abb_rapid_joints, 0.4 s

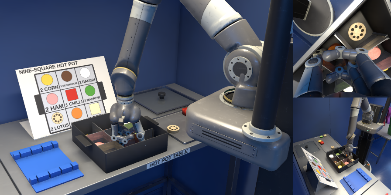R joints -1 44 8 122 -28 18 -9, 483 60 54, -1 -1 -100, 84 54 -1, 50, tips 0 -63 185, 30 -26 118, 0 10 189, -30 -26 118. Torso joints 925. Base. Camera -329 878 725, 61 -70 -38, -75 -67 3
MoveAbsJ [-0.5,44.2,8.5,122.1,-27.6,18.4,-8.6], vmax, fine, tool0;
g_MoveTo 49.7;
Set_thumb [0.0,-63.2,184.6];
Set_index [30.3,-26.3,118.2];
Set_middle [0.0,9.8,189.1];
Set_ring [-30.3,-26.1,117.6];
Set_torso [925.2];
Set_base [0.0,0.0,0.0];

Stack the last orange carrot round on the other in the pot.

MoveAbsJ [-0.1,42.8,9.1,122.6,-27.6,19.6,-9.1], vmax, fine, tool0;
g_MoveTo 52.8;
Set_thumb [0.0,-66.2,183.2];
Set_index [31.3,-26.2,118.5];
Set_middle [0.0,11.9,189.2];
Set_ring [-30.3,-25.7,118.1];
